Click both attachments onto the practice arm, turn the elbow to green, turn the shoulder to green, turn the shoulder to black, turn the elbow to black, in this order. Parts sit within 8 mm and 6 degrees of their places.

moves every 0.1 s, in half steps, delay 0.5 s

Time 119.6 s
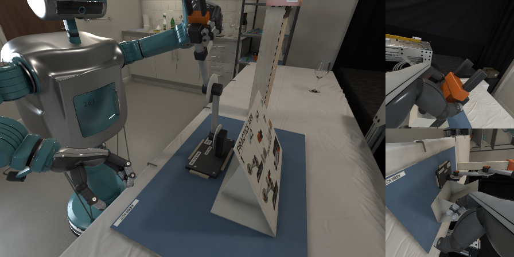C532 R459586323559571462554500584055t516512624i521582625m505581625e348549316 L505514397465555424410501543026t517476624i521436625m503435626e492530505

L533516562486500509500
L533518562486500511500
L531520561486500511500
L531522561486500509500e480528548
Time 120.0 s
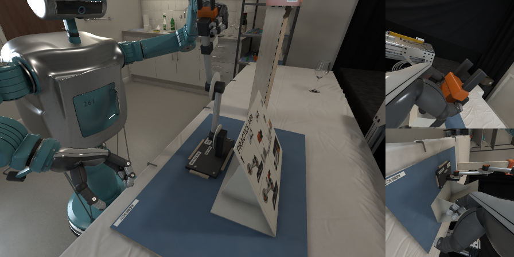C532 R459586323559571462554500584055t516512624i521582625m505581625e348549316 L511511409462544418409501542026t516476624i521435625m503435626e492536516

L531522561486500509500t499471490m501511496e479524545
L531524561487502511500
L531526561486502511500
L530530560486500509500
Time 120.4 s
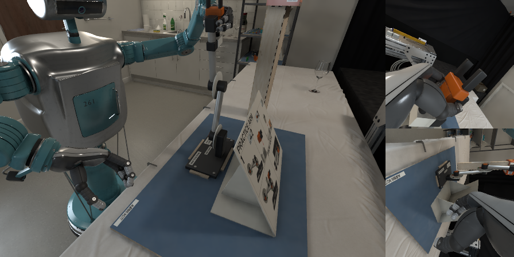C532 R459586323559571462554500584055t516512624i521582625m505581625e348549316 L517511422460531414409501542026t516476624i521436625m503435626e489543525

L528532559486500509500
L527534557486502509500
L528536555486502511500
L526538554486502511500
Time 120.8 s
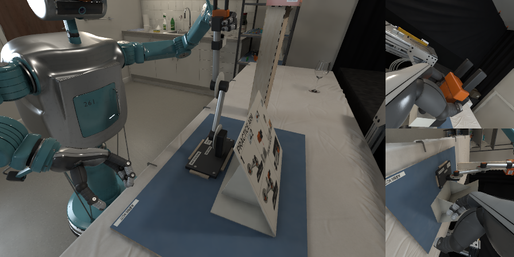C532 R459586323559571462554500584055t516512624i521582625m505581625e348549316 L523512434458518411409501542026t516476624i521435625m503435626e485548534

L524540553486500509500
L523540550486500509500
L524542549486502509500e486540506
L524546549485502508500e488554496
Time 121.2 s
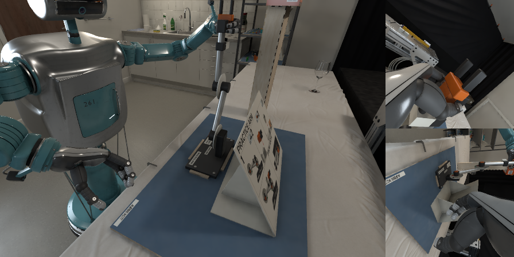C532 R459586323559571462554500584055t516512624i521582625m505581625e348549316 L529515446458504409409501542026t516476624i521435625m504435626e481554541

L524548549485502508500t498472490e489558490
L524552546486502511500e491560486
L523552543486502511500e493562478
L523556543485502508500e493562474
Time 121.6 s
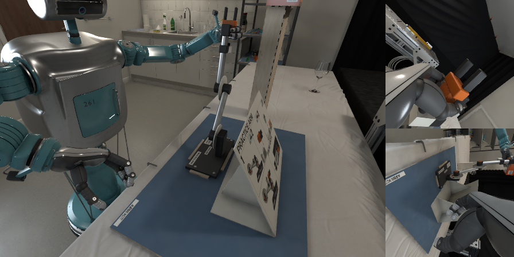C532 R459586323559571462554500584055t516512624i521582625m505581625e348549316 L534520457459491409409500542026t516476624i521435625m504435626e477559545

L521558542485502508500e493560469
L518558539486502509500e494554468
L517558533486502509500e494548468
L514554530487502507500e495540470
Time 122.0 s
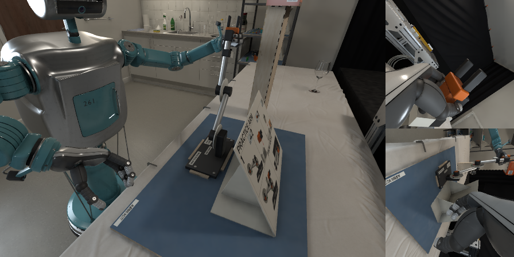C532 R459586323559571462554500584055t516512624i521582625m505581625e348548316 L539526468459477412409500542026t516476624i521435625m504435626e475569543

L509552525490502506500
L508546520493502505500
L506542514493502505500
L503536511494502503500
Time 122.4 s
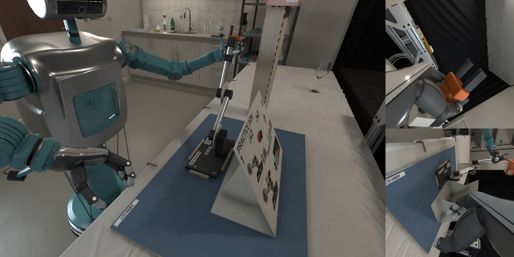C532 R459586323559571462554500584055t516512624i521582625m505581625e348549316 L544534478461464415409500542026t516476624i521435625m504435626e474581538

L501532507496504503500
L500526504499504502500
L498522499499502502500t497472490m501512495
hold
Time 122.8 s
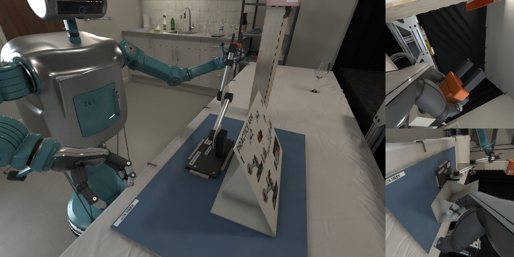C532 R459586323559571462554500584055t516512624i521582625m505581625e348549316 L548542486463453419409500542026t516476624i521435625m504435626e473587533

L494514495
hold
hold
L496514495
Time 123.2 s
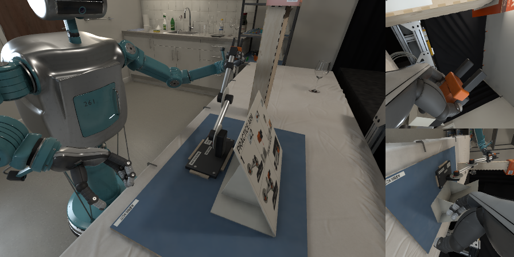C532 R459586323559571462554500584055t516512624i521582625m505581625e348549316 L549546488464449422409500542026t516476624i521435625m504435626e474588532

L497518496
L498522499500502500500
L497524501499502502500
L499528502497502501500
L499530502496502503500t496472491
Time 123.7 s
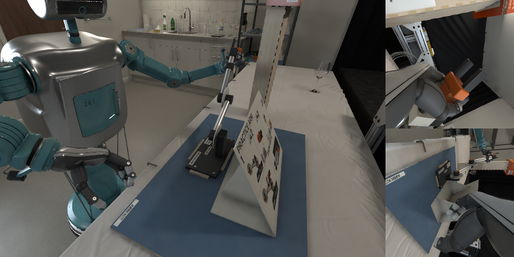C532 R459586323559571462554500584055t516512624i521582625m505581625e348549316 L549546489464448422409499542026t516476624i521435625m504435626e473588532

L500532504496502503500e499512484
L500532504496502503500e501512480
L500530504e502510483
L499530502499502502500e503510486
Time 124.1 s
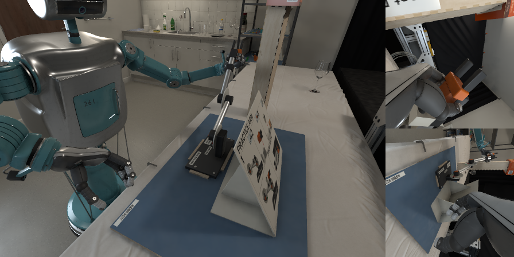C532 R459586323559571462554500584055t516512624i521582625m505581625e348549316 L550548490465447423409499542026t516476624i521435625m504435626e473589531

L497530501497502501500
L496528498497502501500
L496522495
L495518493502502501500
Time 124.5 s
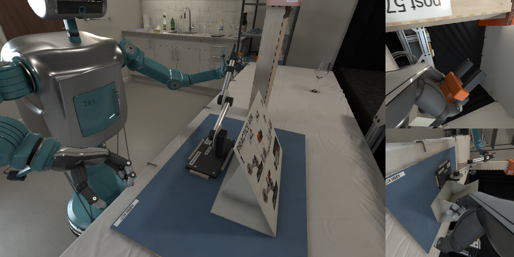C532 R459586323559571462554500584055t516512624i521582625m505581625e348548316 L551552493466443426409500542026t516476624i521435625m504435626e474590528

hold
hold
hold
L494510490
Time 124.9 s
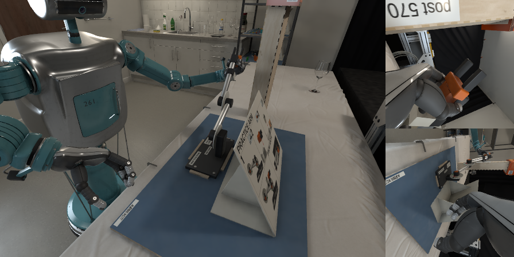C532 R459586323559571462554500584055t516512624i521582625m505581625e348549316 L552556495467440427409500542026t516476624i521435625m504435626e475591526

L494506490
L494502490505502498500
L493498487508502497500
L492494485509502496500
L490490484509500496500
L490488484510500494500
